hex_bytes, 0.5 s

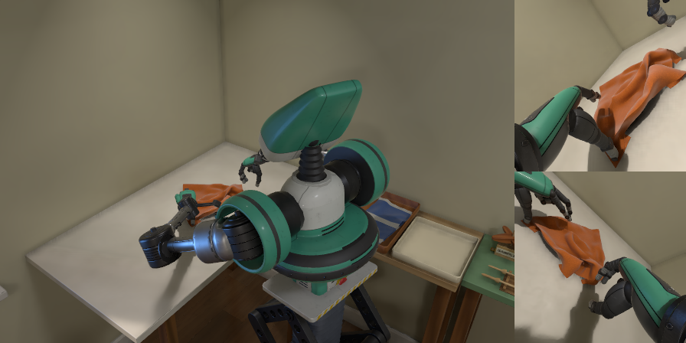R -28 975 1548, 0 100 0, -84 0 54, 42, tips 15 18 125, 24 75 125, 6 75 125, -10 40 66, -21 39 59. L -261 1035 1444, -9 90 42, 19 43 -88, 96, tips 15 14 121, 24 -105 125, 6 -106 125, -10 -40 66, -21 -40 59. Base. Camera 1072, 0 51 86, 100 0 0

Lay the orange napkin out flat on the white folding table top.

8038038048008008008FE80080080080080080080080080080080080080080080074B9C17347BD7AA752013800800800800800800800800800800800800800800800800800800
